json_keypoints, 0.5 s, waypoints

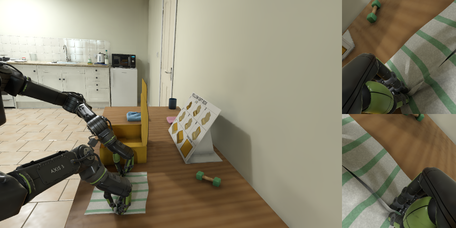R 513 -121 14, 0 0 -100, 99 13 0, 0, tips 15 32 123, 20 46 124, 4 45 124, -12 47 122, -28 49 109. L 523 73 16, 0 0 -100, -97 23 0, 0, tips 15 -39 125, 21 -51 126, 4 -50 126, -12 -47 122, -27 -49 109. Base. Camera 545 -701 511, 20 93 -29, 98 -19 5
{"right": {"points": [512.5, -121.1, 134.1, 503.0, -122.2, 14.1, 522.8, -119.7, 14.2], "thumb": [15.3, 31.7, 123.5], "index": [20.5, 45.9, 124.1], "middle": [4.1, 45.4, 124.3], "ring": [-12.2, 47.3, 121.7], "little": [-27.9, 49.4, 109.3]}, "left": {"points": [522.4, 73.4, 135.7, 512.8, 75.5, 15.7, 532.3, 70.9, 15.7], "thumb": [14.6, -38.8, 125.4], "index": [21.5, -50.9, 125.8], "middle": [4.2, -50.2, 125.8], "ring": [-12.3, -46.7, 122.0], "little": [-27.1, -49.4, 109.4]}, "base": [0.0, 0.0, 0.000]}

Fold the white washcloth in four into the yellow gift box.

{"right": {"points": [485.4, -120.1, 167.7, 475.7, -121.4, 47.6, 495.6, -118.9, 47.7], "thumb": [15.7, 42.8, 120.7], "index": [20.4, 41.5, 122.3], "middle": [4.3, 43.6, 123.6], "ring": [-12.2, 47.8, 121.7], "little": [-27.7, 49.9, 109.2]}, "left": {"points": [495.5, 73.9, 169.0, 486.3, 76.7, 49.0, 505.7, 71.8, 49.0], "thumb": [15.8, -54.8, 119.9], "index": [20.1, -40.7, 122.1], "middle": [4.6, -46.2, 123.2], "ring": [-12.3, -47.5, 121.2], "little": [-27.0, -49.3, 109.4]}, "base": [0.1, 0.1, 0.000]}
